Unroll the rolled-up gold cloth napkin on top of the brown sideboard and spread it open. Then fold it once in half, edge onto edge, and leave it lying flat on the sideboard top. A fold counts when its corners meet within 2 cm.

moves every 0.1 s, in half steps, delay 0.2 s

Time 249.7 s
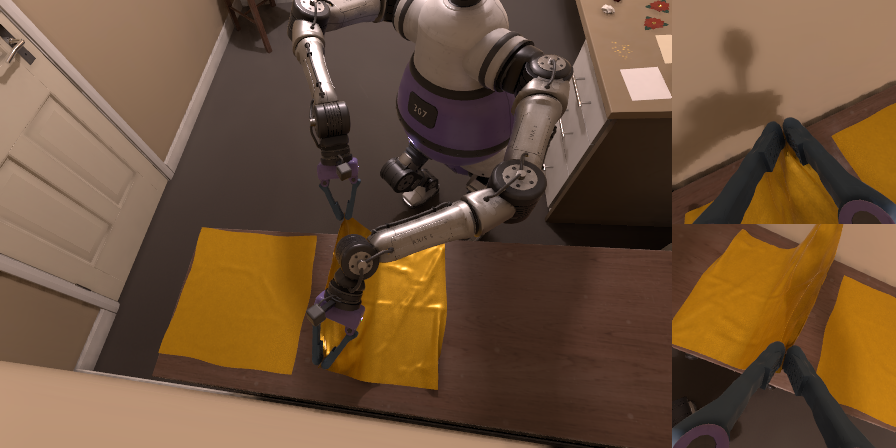C560 R473679353501576435400500498002e459632468 L461678274461556427409490541001e557654345

hold
hold
hold
hold
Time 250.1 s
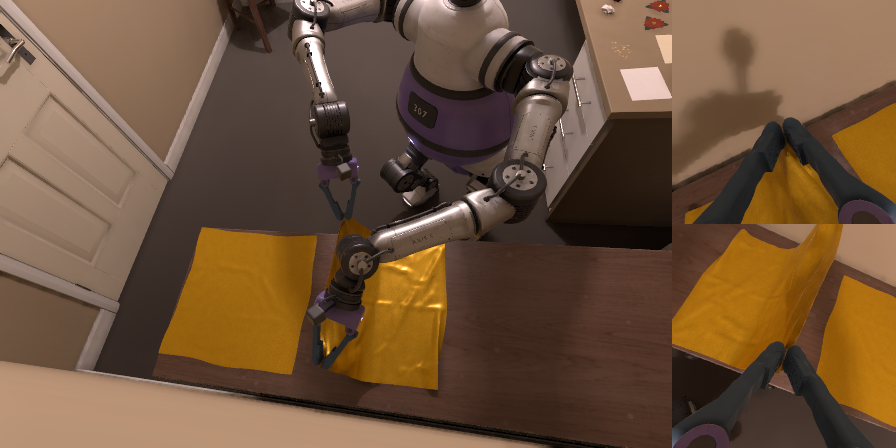C560 R473679353501576435400500499002e459632468 L461678274461556427409490541001e557654345

hold
hold
hold
hold
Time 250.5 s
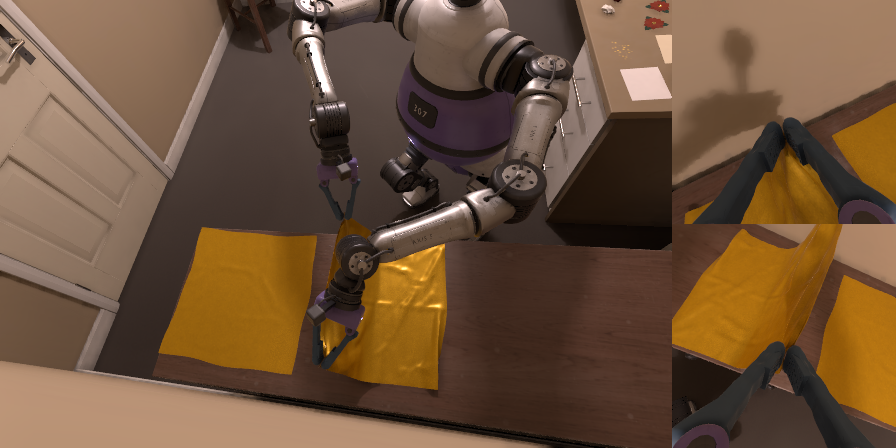C560 R473679353501576435400500498002e459632468 L461678274461556427409490541001e557654345

hold
hold
hold
hold
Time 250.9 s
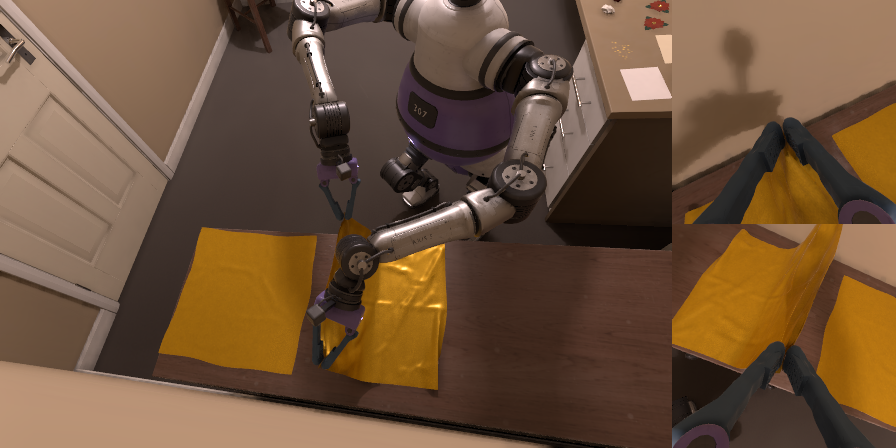C560 R473679353501576435400500498002e459632468 L461678274461556427409490541001e557654345

hold
hold
hold
hold
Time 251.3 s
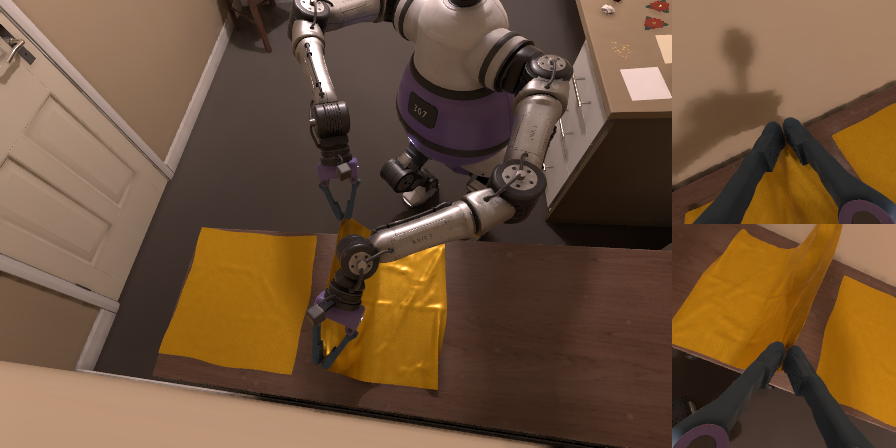C560 R473679353501576435400500498002e459632468 L461678274461556427409490541001e557654345

hold
hold
hold
hold
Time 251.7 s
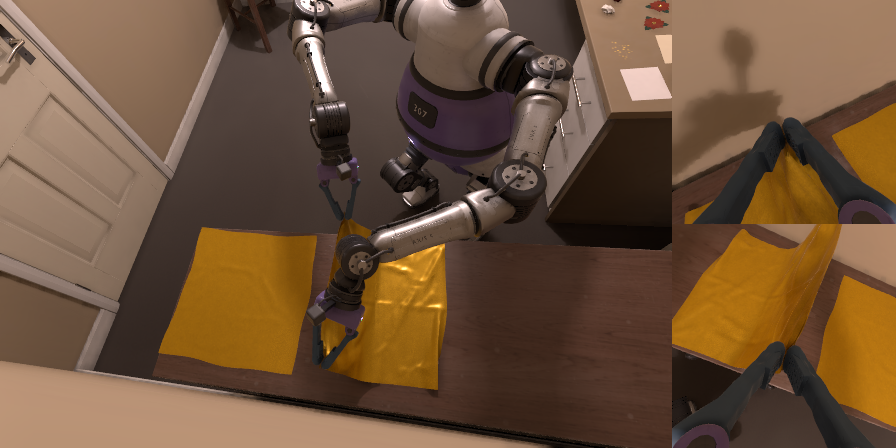C560 R473679353501576435400500498001e459632468 L461678274461556427409490541001e557654345

hold
hold
hold
hold
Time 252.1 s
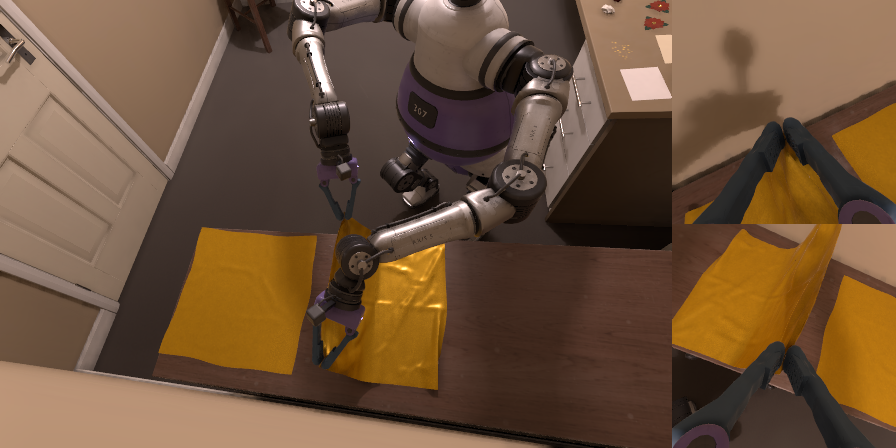C560 R473679353501576435400500498001e459632468 L461678274461556427409490541001e557654345

hold
hold
hold
hold
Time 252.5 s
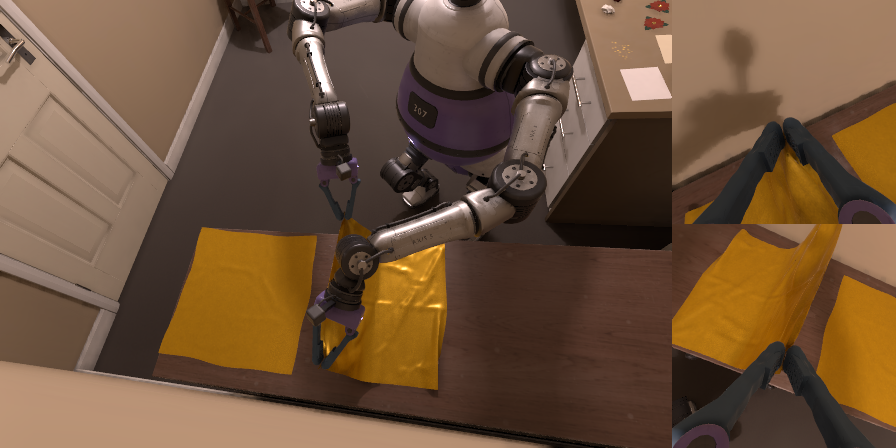C560 R473679353501576435400500498001e459632468 L461678274461556427409490541001e557654345

hold
hold
hold
hold
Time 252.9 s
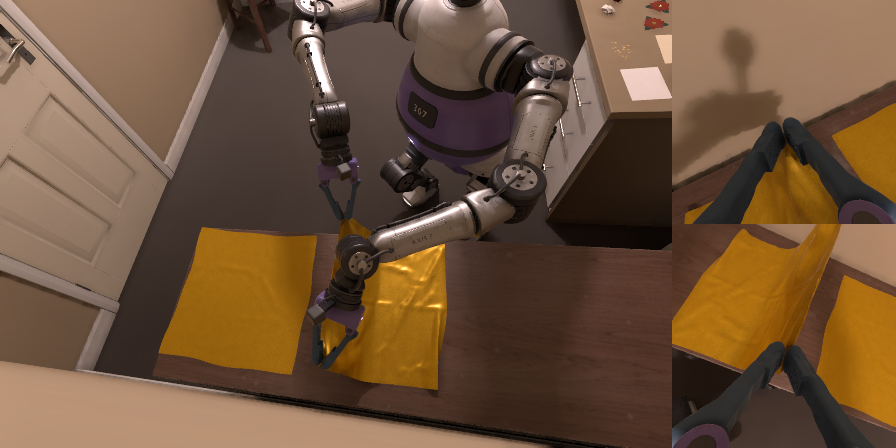C560 R473679353501576435400500498001e459632468 L461678274461556427409490541001e557654345

hold
hold
hold
hold
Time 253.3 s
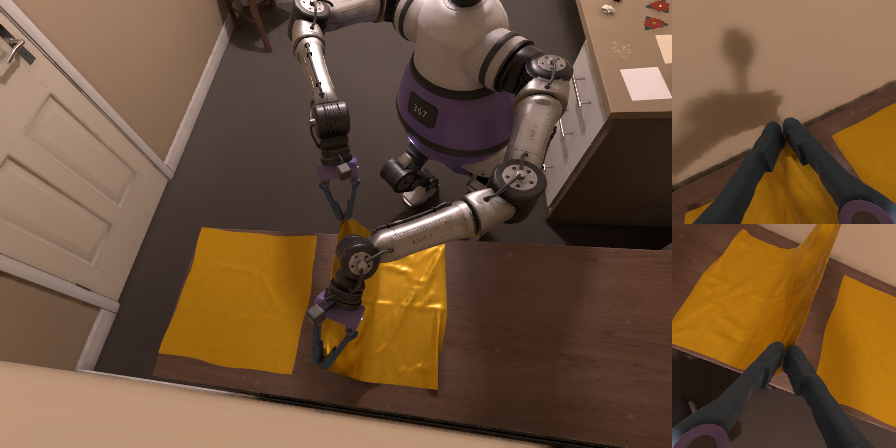C560 R473679353501576435400500498001e459632468 L461678274461556427409490541001e557654345

hold
hold
hold
hold
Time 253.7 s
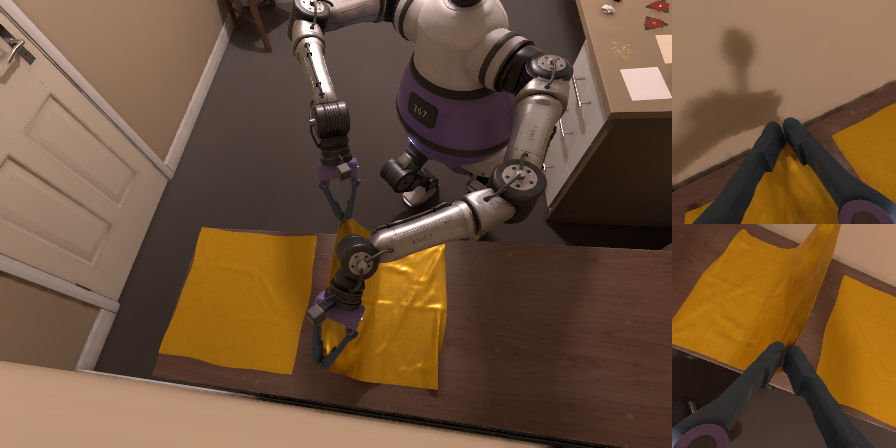C560 R473679353501576435400500499001e459632468 L461678274461556427409490541001e557654345

hold
hold
hold
hold
